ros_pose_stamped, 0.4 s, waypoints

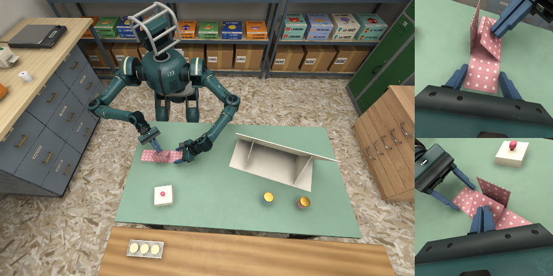R 549 40 910, 52 53 -67, 71 -70 0, 3. L 560 134 875, 1 -77 -64, -100 -2 0, 69. Base. Camera 1032 356 1805, -54 -6 -84, -6 100 -3
right_pose: {position: {x: 0.5494, y: 0.0401, z: 0.9105}, orientation: {x: -0.842, y: -0.354, z: -0.376, w: 0.157}}
right_gripper: {position: 0.0032}
left_pose: {position: {x: 0.5604, y: 0.1340, z: 0.8754}, orientation: {x: 0.646, y: -0.635, z: 0.302, w: 0.297}}
left_gripper: {position: 0.0695}
base: {forward: 0.0000, left: 0.0000, turn_left: 0.000}

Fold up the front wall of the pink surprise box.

right_pose: {position: {x: 0.5623, y: 0.0389, z: 0.8962}, orientation: {x: -0.842, y: -0.353, z: -0.377, w: 0.157}}
right_gripper: {position: 0.0066}
left_pose: {position: {x: 0.5602, y: 0.1342, z: 0.8726}, orientation: {x: 0.646, y: -0.637, z: 0.297, w: 0.297}}
left_gripper: {position: 0.0597}
base: {forward: 0.0001, left: 0.0000, turn_left: 0.000}
